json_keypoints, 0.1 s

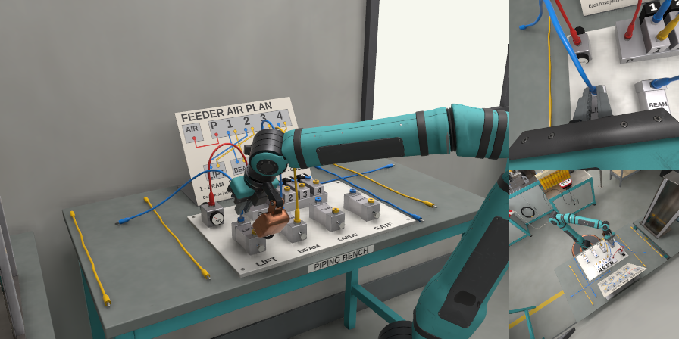R 364 308 102, 56 15 -82, 26 -96 0, 11. Camera -724 596 623, 90 -27 -35, -29 -96 -3
{"arm": {"points": [297.1, 289.6, 200.0, 359.5, 323.3, 101.9, 367.9, 293.0, 101.9]}}

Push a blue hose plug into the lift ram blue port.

{"arm": {"points": [299.2, 290.3, 187.5, 362.1, 317.8, 88.5, 367.4, 298.5, 88.5]}}
